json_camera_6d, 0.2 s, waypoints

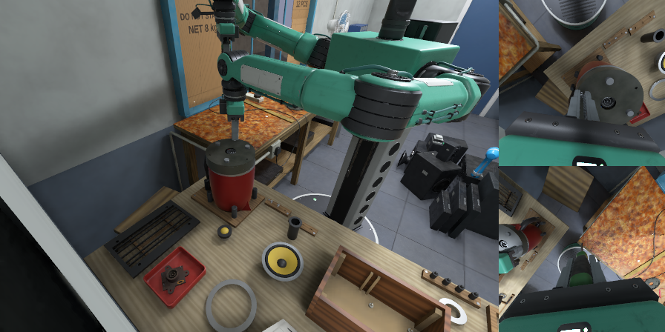R -85 -377 815, -3 79 61, -22 -60 77, 29. L -46 -99 721, -4 80 60, 10 61 -79, 8. Base. Camera 602, 4 -79 -61
{"right": {"position": [-0.085, -0.377, 0.815], "rotation": [-0.974, 0.110, -0.197, -0.223, -0.603, 0.766], "gripper": 0.029}, "left": {"position": [-0.046, -0.099, 0.721], "rotation": [0.995, -0.030, 0.100, 0.098, 0.605, -0.790], "gripper": 0.008}, "base": [0.000, 0.000, 0.000]}

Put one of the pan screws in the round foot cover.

{"right": {"position": [-0.085, -0.377, 0.815], "rotation": [-0.972, 0.114, -0.205, -0.231, -0.603, 0.763], "gripper": 0.000}, "left": {"position": [-0.046, -0.099, 0.721], "rotation": [0.948, 0.215, -0.233, -0.315, 0.571, -0.758], "gripper": 0.000}, "base": [0.000, 0.000, -0.001]}
